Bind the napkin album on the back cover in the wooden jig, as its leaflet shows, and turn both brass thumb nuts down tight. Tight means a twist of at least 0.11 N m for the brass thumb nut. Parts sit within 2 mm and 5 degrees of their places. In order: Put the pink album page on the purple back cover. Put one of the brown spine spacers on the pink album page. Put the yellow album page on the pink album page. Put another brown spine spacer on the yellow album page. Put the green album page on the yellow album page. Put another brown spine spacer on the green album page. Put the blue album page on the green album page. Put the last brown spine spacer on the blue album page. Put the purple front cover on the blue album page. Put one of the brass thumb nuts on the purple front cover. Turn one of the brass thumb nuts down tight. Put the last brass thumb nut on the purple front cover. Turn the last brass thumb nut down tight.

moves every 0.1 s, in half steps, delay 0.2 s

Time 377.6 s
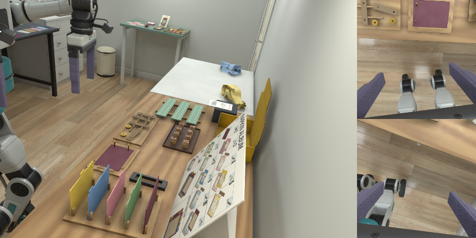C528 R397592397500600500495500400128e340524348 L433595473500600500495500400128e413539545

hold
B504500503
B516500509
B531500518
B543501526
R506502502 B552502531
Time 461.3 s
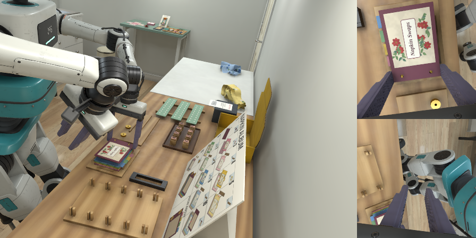C528 R444602401454582533426444537034e408531352 L469646467494600495403496524092e447570541

L500504502500500494500
L500504502507500494500
R500500500 L499504502513500495520
L499504502509500496500
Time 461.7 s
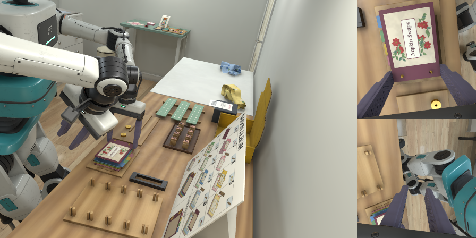C528 R444602401454582533426444537034e408531352 L469646467498600496403499524092e447569541

hold
hold
L498504500
hold
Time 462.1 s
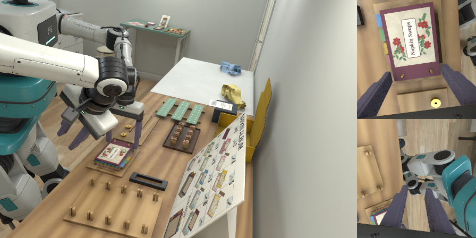C528 R444602401453582533426444537034e408531352 L469646467500600500403500524112e447568538

hold
hold
L500484500
L500470500500498500460
L501458504500490500460
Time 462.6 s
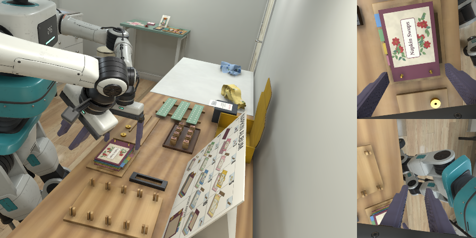C528 R444602401453582533426443537034e408531352 L469645467500600500403500524112e447568539

L500456508500482500460e502474510
L496474517500466500500e502482516
L496494524500452500500e501492520
Re500506498 L495504530500440502460
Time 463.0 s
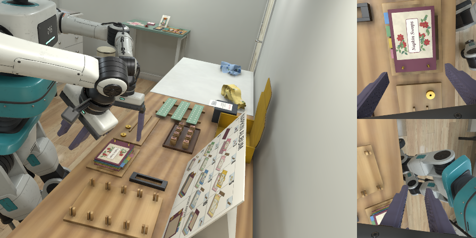C528 R444602401454582533426443537034e408531352 L469637469500600500400500509093e448563541

L497504536500430502461
L495506538500420500500
L494508541500412500500
L494508541500414502500e494502541
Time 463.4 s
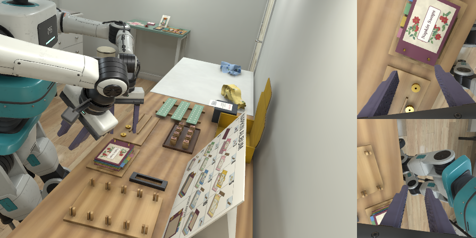C528 R444602401454582533426443537034e407531352 L468638477500600500410500457072e447564549

L495506538500422502500e494500534
L496504534500432500500e494500532
L497506528500442500500
L499512521500454500500
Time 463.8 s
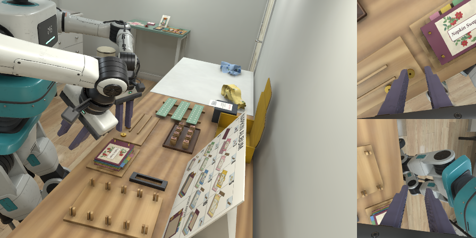C528 R444602401454582533427443537034e408531352 L466639485500600500450500413033e446564557

L497518513500466502500
L500518506500476502500
L500516502500486500500
L500510500500494500500
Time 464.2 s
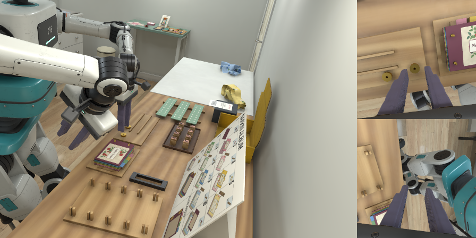C528 R444602401454582533426443537034e408531352 L466643488500600500477500403033e445567560

hold
hold
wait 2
L500514502
L501528504
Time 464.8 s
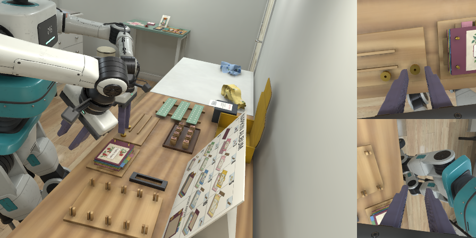C528 R444602401454582533426444537034e408531352 L466644488500600500480500402033e445567560

L501534506
L501532504500500500480
L500518502
hold
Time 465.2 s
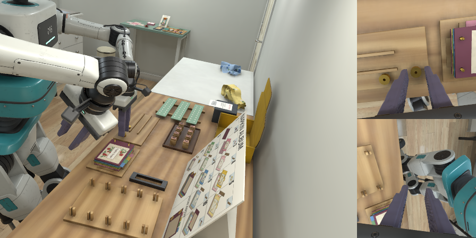C528 R444602401454582533426444537034e408531352 L467650489500600500480500402033e445571560

L500498500
hold
hold
hold
hold
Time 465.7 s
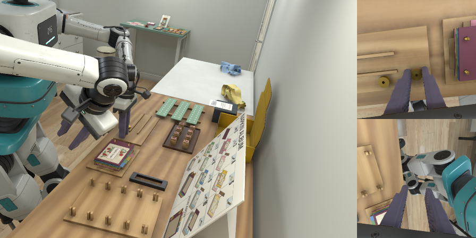C528 R444602401454582533426444537034e408531352 L467651489500600500480500402022e444571560

hold
L500484500
L500468500500498500500
L501450496500490500500e505466497
L504442491500478500500e506464492
L508454482500462500500
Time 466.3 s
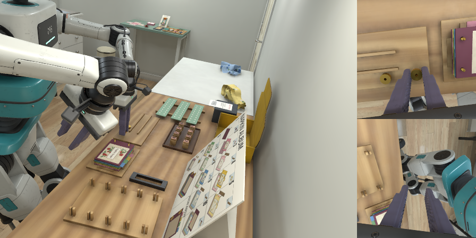C528 R444602401453582533426444537034e408531352 L467644489500600500483500401022e445567561

L511474477500446502500
L514486472500432500500
L515496468500422500500
L516500463500414500500e506502459
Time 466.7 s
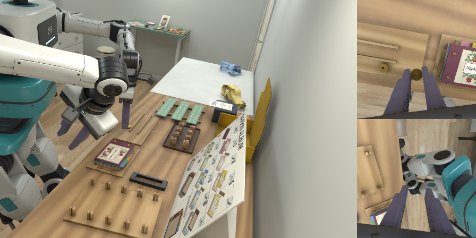C528 R444602401453582533426444537034e408531352 L469637484500600500523500403022e446565556

L517500461500410498500e506500457
L517500461500412498500e504502460
L516500465500418498500e503502462
L513500470500428498500
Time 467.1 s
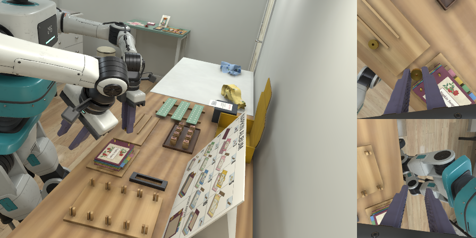C528 R444602401453582533426444537034e408531352 L472637475500600500579500438022e448565546

L512502474498440499500
L509504479498452500500
L506508484500462500500
L504512491500474500500
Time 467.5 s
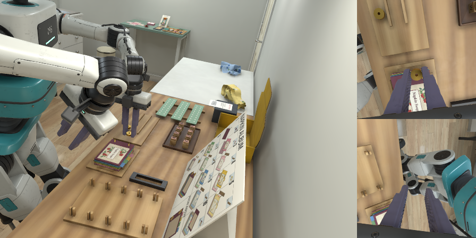C528 R444602401454582533426444537034e408531352 L475638470500600500598500481022e448566540

L501514496500486500500
L502512500
L502508500
hold
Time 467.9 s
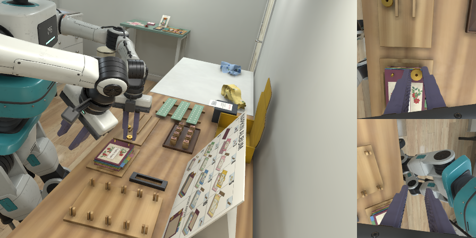C528 R444602401454582533426444537034e408531352 L476640468500600500600500494022e447568538

L500500500
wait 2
L500500492
L500502482
L498504482
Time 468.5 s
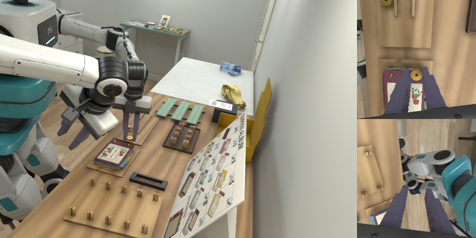C528 R444602401454582533426444537034e407531352 L476641468500600500600500494022e447568537

L499504488
L501506496
L500506500
L500506500
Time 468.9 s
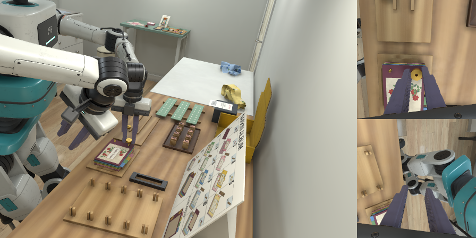C528 R444602401454582533426444537034e407531352 L476642465500600500600500494022e447569534

L502504500
L502506500
L500508500
hold
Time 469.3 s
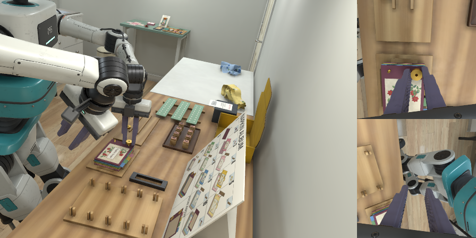C528 R444602401454582533426444537034e407531352 L476643465500600500600500494022e447570534

L500502500
hold
hold
L500500500500534500500e500492502
L500500500500572500500
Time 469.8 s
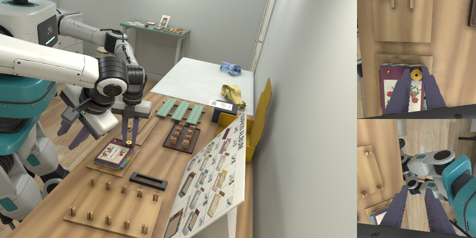C528 R444602401454582533426444537034e407531352 L476644465500600500600500494022e447570534

L500500500500596500500
L500500500500608500500e501494498
L498500500500614500500
L498500500502616500500
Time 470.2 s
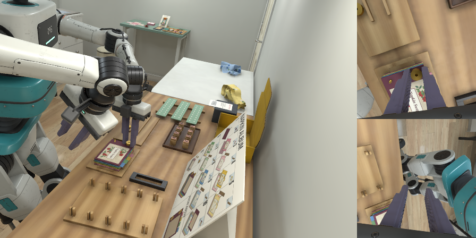C528 R444602401454582533426444537034e408531352 L476644465500600499580499441022e447569534

L500500500502616500500e500496494
L500500500502614501500
L500500500502614500500e501490496
L498500500500616500500
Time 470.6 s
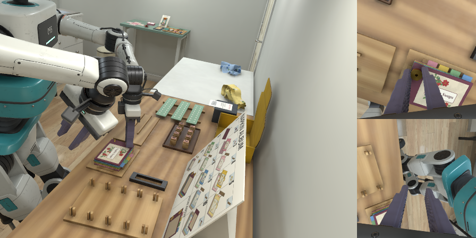C528 R444602401454582533426444537034e408531352 L476644465500600500505500400022e447568534

L500500500500616500500
L500500500502616500500
L500500500502616500500e500494498
L500500500500616500500
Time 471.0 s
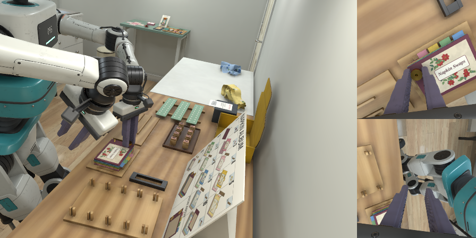C528 R444602401453582533426443537034e408531352 L475644465500600500426500433022e447568534

L500500500500616500500
L500500500500616500500e500496500
L502500500500616500500
L502500500500616500500
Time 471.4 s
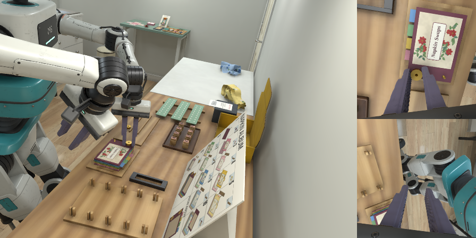C528 R444602401454582533426444537034e408531352 L475644465500600500401500516022e447567534

L500500500500614500500e499494504
L500500500500614500500
L500500500500616500500
L500500500500616500500e500494502
